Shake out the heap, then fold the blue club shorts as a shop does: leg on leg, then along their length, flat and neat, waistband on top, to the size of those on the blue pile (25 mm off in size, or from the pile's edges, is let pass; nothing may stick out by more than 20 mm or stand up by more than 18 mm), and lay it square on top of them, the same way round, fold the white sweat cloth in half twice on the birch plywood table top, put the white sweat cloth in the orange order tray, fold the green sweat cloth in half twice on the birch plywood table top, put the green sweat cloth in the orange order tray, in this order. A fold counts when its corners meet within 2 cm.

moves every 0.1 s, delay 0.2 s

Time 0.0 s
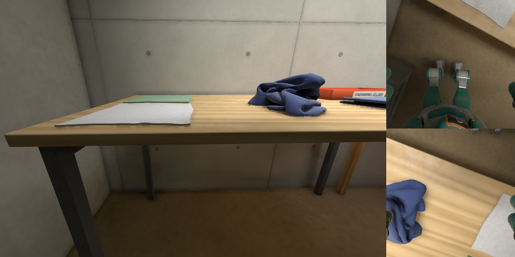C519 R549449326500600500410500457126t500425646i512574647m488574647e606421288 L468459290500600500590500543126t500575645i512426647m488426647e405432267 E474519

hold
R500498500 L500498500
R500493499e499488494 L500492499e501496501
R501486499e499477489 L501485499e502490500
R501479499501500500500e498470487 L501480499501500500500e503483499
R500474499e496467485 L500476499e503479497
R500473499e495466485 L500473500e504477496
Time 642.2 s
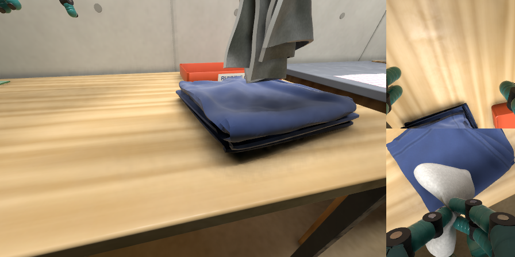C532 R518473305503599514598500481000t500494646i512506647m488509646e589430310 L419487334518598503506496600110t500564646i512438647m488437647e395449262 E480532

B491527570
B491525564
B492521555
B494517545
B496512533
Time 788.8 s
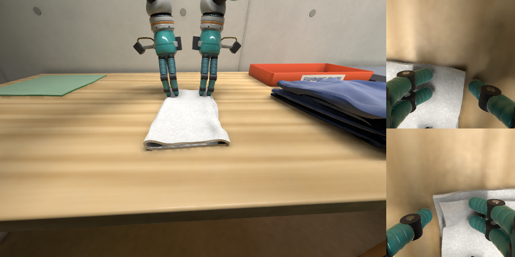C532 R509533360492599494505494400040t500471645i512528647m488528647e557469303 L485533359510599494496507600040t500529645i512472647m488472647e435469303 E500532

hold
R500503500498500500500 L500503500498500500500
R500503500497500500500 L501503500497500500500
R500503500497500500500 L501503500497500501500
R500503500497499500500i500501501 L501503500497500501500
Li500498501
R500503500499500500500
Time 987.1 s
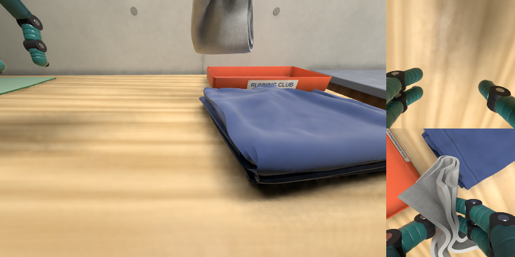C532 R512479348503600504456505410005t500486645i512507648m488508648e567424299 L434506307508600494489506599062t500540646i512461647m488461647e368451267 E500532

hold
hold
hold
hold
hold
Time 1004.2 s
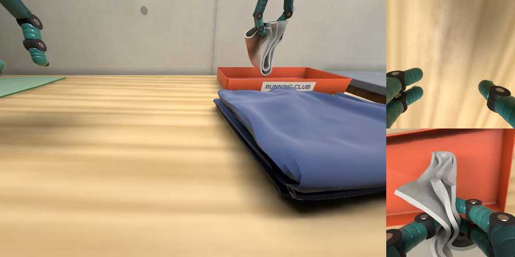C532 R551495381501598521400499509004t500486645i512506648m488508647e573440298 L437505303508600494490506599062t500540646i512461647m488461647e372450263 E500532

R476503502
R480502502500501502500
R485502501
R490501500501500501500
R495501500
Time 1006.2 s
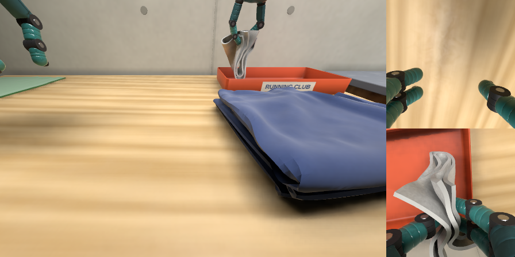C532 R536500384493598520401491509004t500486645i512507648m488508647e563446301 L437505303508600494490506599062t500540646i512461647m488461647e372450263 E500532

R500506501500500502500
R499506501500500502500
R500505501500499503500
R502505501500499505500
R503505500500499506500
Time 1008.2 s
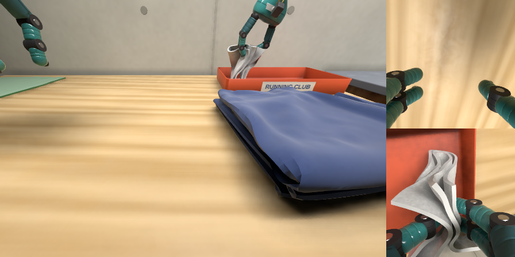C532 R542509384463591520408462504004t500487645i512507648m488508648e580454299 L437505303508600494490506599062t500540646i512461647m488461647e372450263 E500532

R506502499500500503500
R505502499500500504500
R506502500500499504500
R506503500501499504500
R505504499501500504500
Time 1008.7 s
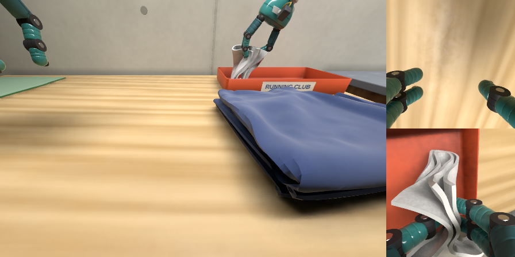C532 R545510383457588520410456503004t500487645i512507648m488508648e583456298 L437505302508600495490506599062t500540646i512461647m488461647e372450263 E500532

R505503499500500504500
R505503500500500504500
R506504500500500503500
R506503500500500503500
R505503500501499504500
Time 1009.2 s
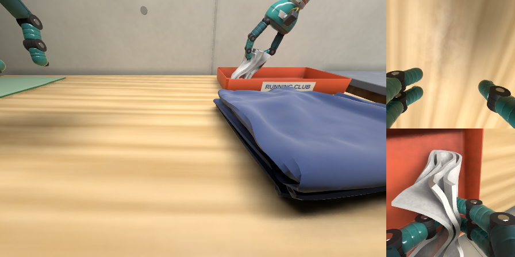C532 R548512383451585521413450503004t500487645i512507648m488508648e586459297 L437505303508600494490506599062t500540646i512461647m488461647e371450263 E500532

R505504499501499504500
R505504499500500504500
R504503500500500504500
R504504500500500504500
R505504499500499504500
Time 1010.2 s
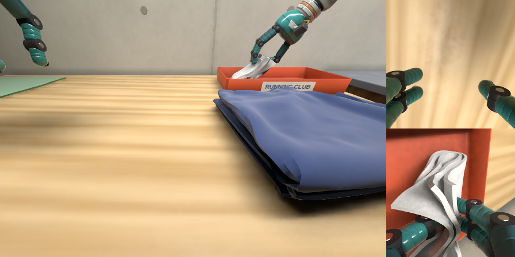C532 R553516383440577520421439501004t500487645i512507648m488508648e587465296 L437505302508600494490506599062t500540646i512461647m488461647e371450263 E500532

R502503500
hold
hold
hold
hold
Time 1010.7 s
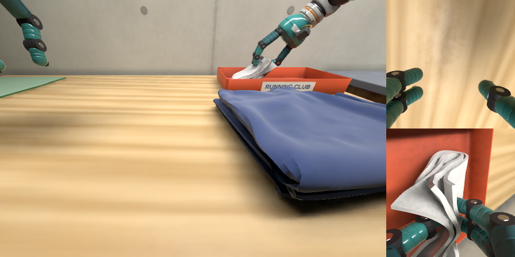C532 R554517383437575520423436501004t500487645i512507648m488508648e587467296 L437505302508600494490506599062t500540646i512461647m488461647e372450263 E500532

R499500499 B500498500
R496500498 B501496500
R495500497 B502493501
R493500497 B503490501
R491500497 B504488502
R490500496 B504487502
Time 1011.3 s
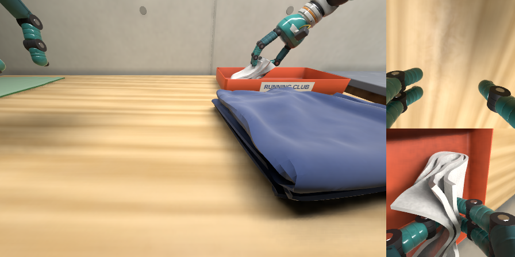C532 R557515384438575520423436501004t500487645i512507648m488508648e596465298 L443503305508600495490506599062t500540646i512461647m488461647e378449266 E500532

R489500496 B503487502
R490500496 B503488501
R492499496 B503490501
R494499498 B502493501
R496500499 B501496500
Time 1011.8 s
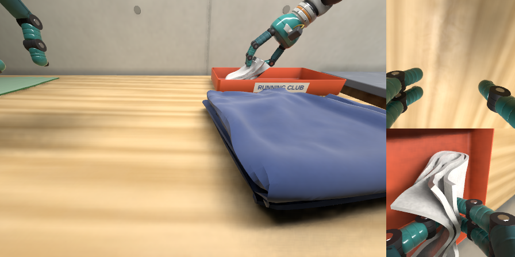C532 R553520383438575521423436502004t500487645i512507648m488508648e599468297 L444507306508600494490506599062t500540646i512461647m488461647e378453267 E500532

hold
hold
hold
hold
hold
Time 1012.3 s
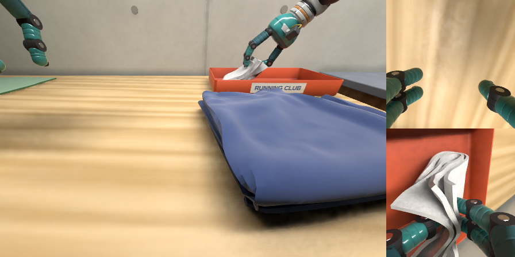C532 R547517382438575520423436501004t500487645i512507648m488508648e595466296 L439505305508600494490506599062t500540646i512461647m488461647e373451266 E500532

R501501500
R502502500500500502500
R504504500500500503500
R505504500500499504500
R504504500500499504500
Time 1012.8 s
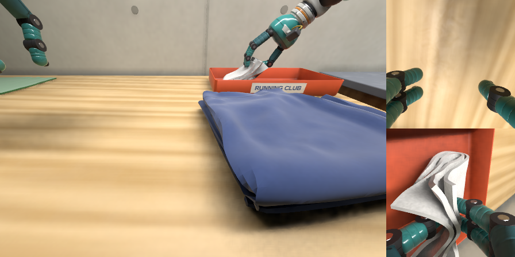C532 R548520379436574520425434501004t500487645i512507648m488508648e595469293 L439507303508600494490506599062t500540646i512461647m488461647e373453264 E500532

R504504500500500503500
R504504500500500503500
R504504500500500503500
R504505501500500503500
R504504501500499504500
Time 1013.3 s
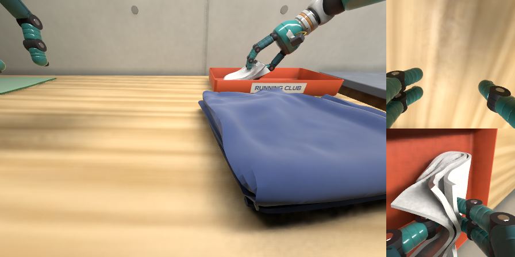C532 R551522379431570520429430501004t500487645i512507648m488508648e594472293 L439507303508600494490506599062t500540646i512461647m488461647e373453264 E500532

R504504500500499504500
R504505500500500503500
R504505500500500503500
R504505500500500503500
R504505500500499503500
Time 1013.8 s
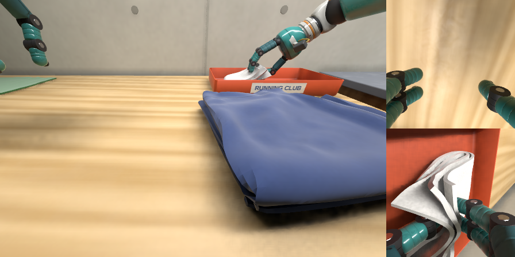C532 R552524379427566519433426501003t500487645i512507648m488508648e592475294 L439507303508600494490506599062t500540646i512461647m488461647e373453264 E500532

R503505500500499503500
R503505500500500503500
R503505500500500503500
R503505499500500503500
R502504499500500503500
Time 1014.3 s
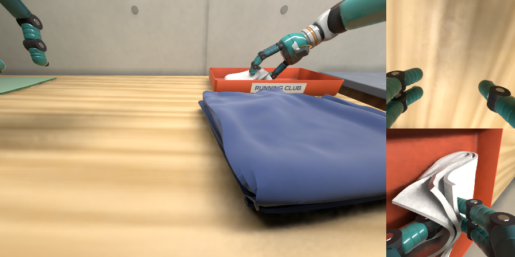C532 R554527379423561519437422500003t500487645i512507648m488508648e587478295 L439507303508600494490506599062t500540646i512461647m488461647e373453264 E500532

Re485502505
R500501499
hold
hold
hold
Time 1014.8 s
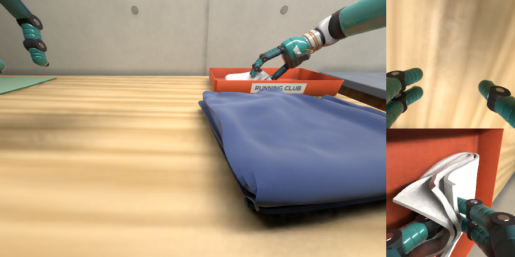C532 R555529379422559519440420500003t500487645i512507648m488508648e583480296 L439507303508600494490506599062t500540646i512461647m488461647e373453264 E500532

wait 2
R500501500
R501503500500502500500
R502505499500504500500
R503505498501504500500
R502505498501504501500
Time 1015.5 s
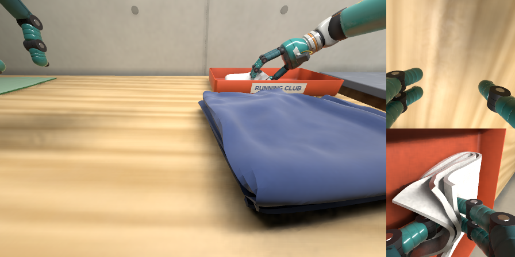C532 R555530379423560521439421502003t500487645i512507648m488508648e590481294 L439507303508600494490506599062t500540646i512461647m488461647e373453263 E500532

R501503498500503501500
hold
hold
hold
hold
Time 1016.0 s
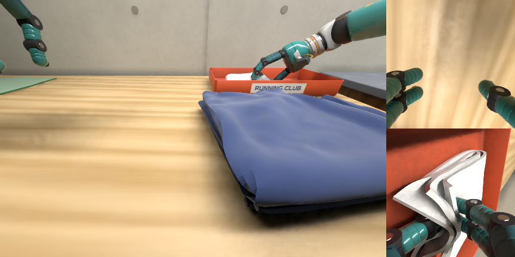C532 R556531378423559524440420504004t500487645i512507648m488509648e596481291 L439507303508600494490506599062t500540646i512461647m488461647e373453263 E500532

Rt500499501i500505500m500505500
hold
Ri500505499m500505499
Ri500505499m500505499
Ri500505499m500505499
Ri500505499m500505499
Ri500505499m500506499
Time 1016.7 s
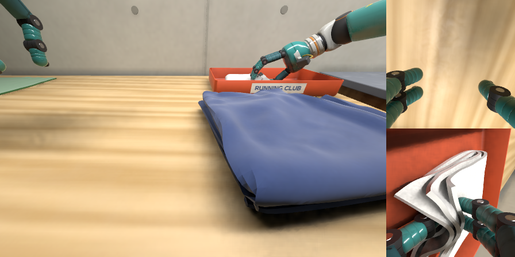C532 R556531378423559524440420504013t500486646i512515648m488516648e596481291 L439507303508600494490506599062t500540646i512461647m488461647e373453264 E500532

Ri500506500m500507500
Ri500507500m500508500
Ri500508500m500508500
Ri500508500m500508500
Ri500508500m500508500
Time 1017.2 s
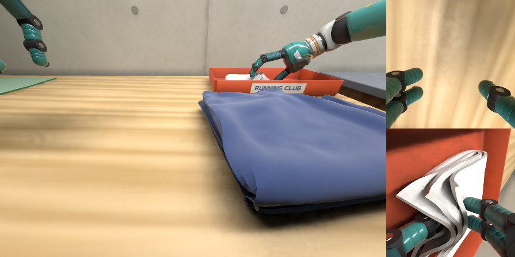C532 R556531378423559524440420504022t500486646i512524647m488526647e596482291 L439507303508600494490506599062t500540646i512461647m488461647e373453264 E500532

Ri500509500m500509500
Ri500513501m500513501
Ri500513501m500513501
Ri500513500m500513500
Ri500512499m500511499
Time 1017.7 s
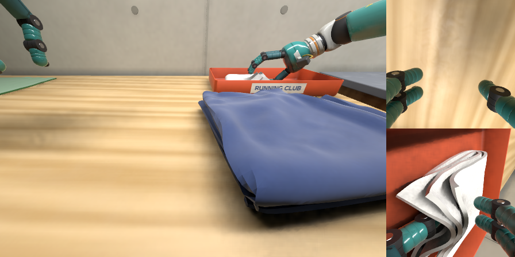C532 R556531378423559524440420504036t500486646i512538648m488540648e596482291 L439507303508600494490506599062t500540646i512461647m488461647e373453264 E500532

Ri500510499m500508499
Rm500505499
hold
hold
hold
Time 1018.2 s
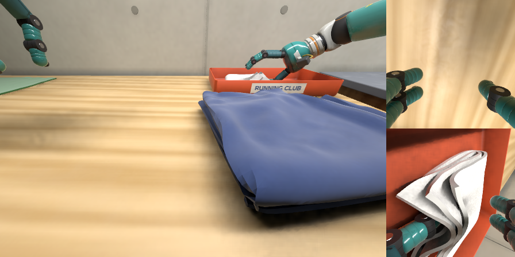C532 R556531378423559524440420504050t500486646i512553647m488554647e596482291 L439507303508600494490506599062t500540646i512461647m488461647e373453264 E500532

R501500500500500499500
R504500500500501499500
R506500500
R506500499500502499500
R506500499
R506500499500501499500
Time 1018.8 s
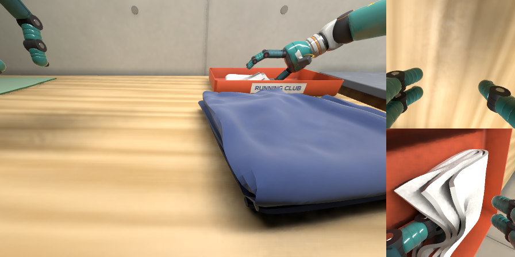C532 R558531378424560526439421505051t500486646i512554647m488554647e598481290 L439507303508600494490506599062t500540646i512461647m488461647e373453264 E500532

R505500499500501499500
R506500499500502499500
R506500499
R506500500500501499500
R505500500500501499500
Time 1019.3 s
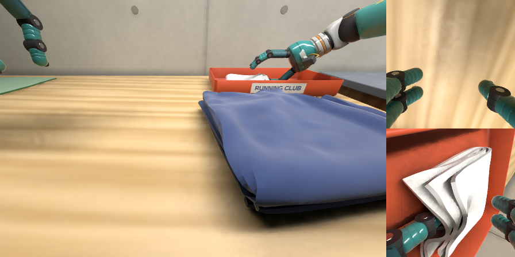C532 R561531377426561527438422507051t500486646i512554647m488554647e601480288 L439507303508600494490506599062t500540646i512461647m488461647e373453263 E500532

R505499499500502499500
R506499499500502499500
R506500499500502499500
R505500499499501498500
R506500499499501498500
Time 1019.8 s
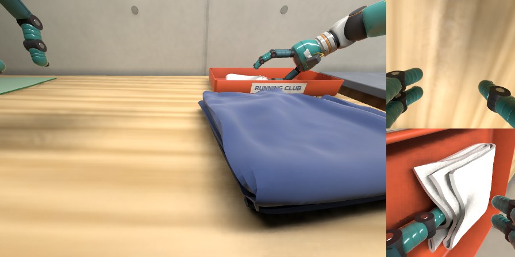C532 R564531377428563530437423508051t500486646i512554647m488554647e604480286 L439507303508600494490506599062t500540646i512461647m488461647e373453263 E500532

R505499499500502499500
R505499499500502499500
R506499499500501498500
R506499499500501498500
R505499499500502498500
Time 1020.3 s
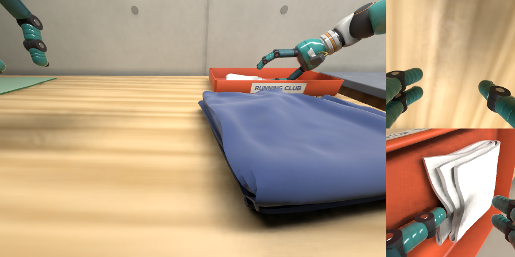C532 R567531377431565531435425511051t500486646i512554647m488554647e606478285 L439507303508600494490506599062t500540646i512461647m488461647e373453263 E500532

R504499499
hold
hold
hold
R501495499499499497500t500471500i500488500m500488500
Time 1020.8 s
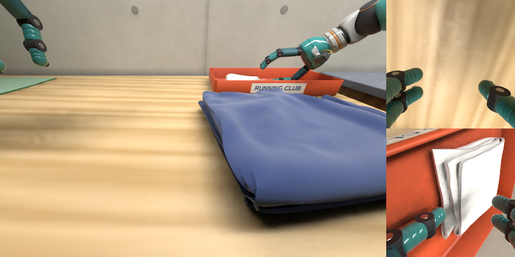C532 R569528379433567532433427512051t500486646i512554647m488554647e608475287 L439505305508600494490506599062t500540646i512461647m488461647e373451266 E500532

R502490497497498494500t500465500i500496499m500496500
R502484496495497492500t500466499i500502500m500501500
R501483494494496489500i500506500
R500484494494496488500t500491499
R498487494494496487500
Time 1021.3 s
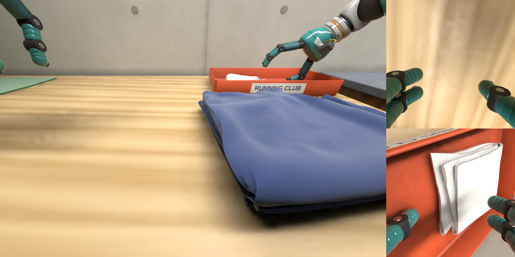C532 R570523377440576525424436513085t500449646i512552647m488551647e607468288 L439505305508600494490506599062t500540646i512461647m488461647e373451266 E500532

R497489494494496487500
R496491494494496487500
R495492494494497487500
R493493495495497487500e486482508
R491494495495497486500
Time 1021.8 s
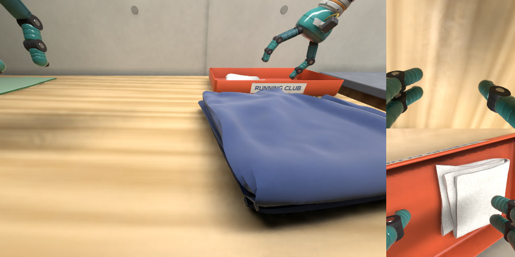C532 R568519371459590512411457513090t500446645i512553647m488552647e602461289 L439507303508600494490506599062t500540646i512461647m488461647e373453264 E500532

R490495494494497487500
R491497495495497490500
R494499497497498493500
R497500499499499496500
hold
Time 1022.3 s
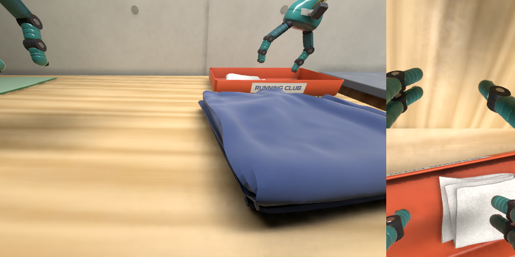C532 R565517368479598503403478511090t500446645i512553647m488552647e594454293 L439507303508600494490506599062t500540646i512461647m488461647e373453264 E500532

hold
R499500500
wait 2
Rt500500502i500502501m500503501
Rt500504503i500511499m500509499
Rt500503502i500513497m500513497
Rt500499501i500513497m500512497
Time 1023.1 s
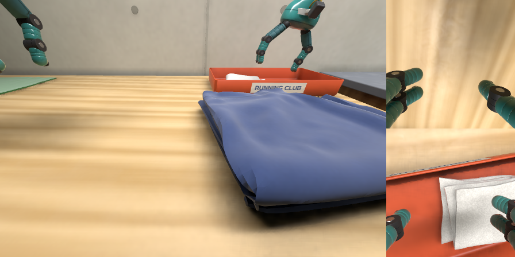C532 R564517368479598503403479511093t500446647i512556647m488556647e593454294 L439507303508600494490506599062t500540646i512461647m488461647e373453264 E500532

Rt500496501i500509498m500509499
Ri500506499m500505499
Rt500496500i500505499m500505499
Rt500495499i500505499m500505499
Rt500495500
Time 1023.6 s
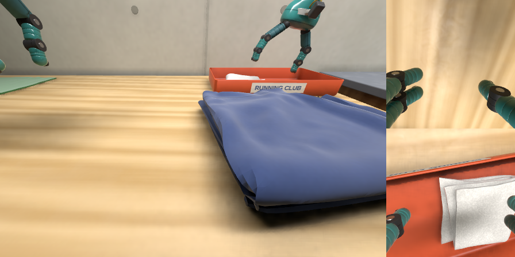C532 R564517368479598503403479511109t500444648i512571644m488569644e593454294 L439507303508600494490506599062t500540646i512461647m488461647e373453264 E500532

Rt500495500i500504500m500503500
Rt500495500i500504500m500503500
Rt500494499i500504499m500503499
Rt500493498i500505498m500504499
Rt500493498i500505498m500504499
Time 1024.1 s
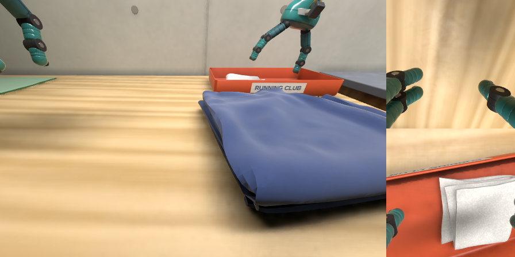C532 R564517368479598503403479511124t500436648i512577643m488575643e593454294 L439507303508600494490506599062t500540646i512461647m488461647e373453264 E500532

Rt500494499
Rt500494499i500503499m500503499
Rt500494498i500503499m500503499
Ri500503499m500503499
R497502505502500499500t500497499i500503499m500503499
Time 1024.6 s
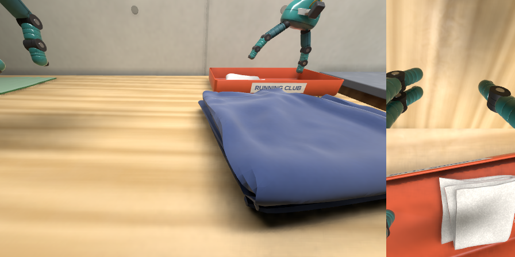C532 R564517368479598503403479511126t500426645i512583641m488580642e593454294 L439507303508600494490506599062t500540646i512461647m488461647e373453264 E500532

R494504510504499498500i500503499m500503499
R490506517506499498500i500503499m500503499
R488508522509500497500i500503498m500503499
R486509524510500497500i500503498m500503499
R485509525510499497500m500503499
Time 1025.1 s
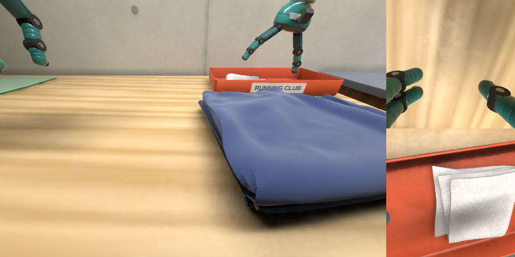C532 R560518378482598511402481508126t500422644i512588639m488585640e589454299 L439505305508600494490506599062t500540646i512461647m488461647e373451266 E500532

R485509525511499496500m500503498
R486509525511499496500i500501500m500503498
R489507520508499497500
R492506515506500498500
R496503508504500499500m500501500
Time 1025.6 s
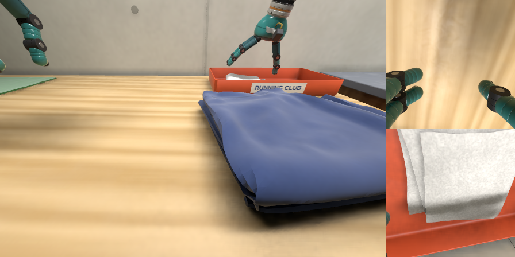C532 R553525389488595529401487504126t500422644i512591638m488590638e578460299 L439507303508600494490506599062t500540646i512461647m488461647e373453264 E500532

R498501503
hold
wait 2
R501501500500501500500
R501503501
R500505501500501500500
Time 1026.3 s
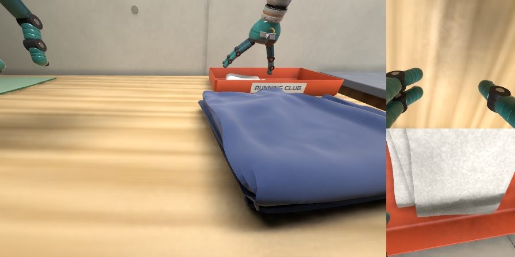C532 R552525390489594531401487503126t500422644i512591638m488591638e577461300 L439507303508600494490506599062t500540646i512461647m488461647e373453264 E500532

R499506501500501500500
R499506501500501499500
R500506501500502499500
R500506501
R501506501500501500500
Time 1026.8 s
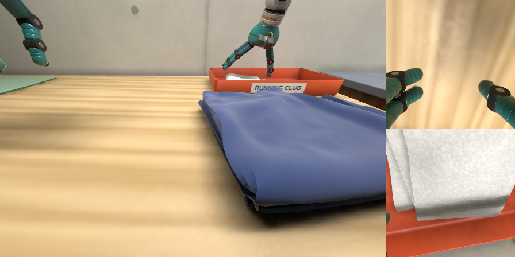C532 R552528391490594531401488506126t500422644i512591638m488591638e575463300 L439507303508600494490506599062t500540646i512461647m488461647e373453264 E500532

R500506501500501500500
R500505501500501499500
R500505501500502499500
R500506501
R500506501500501500500
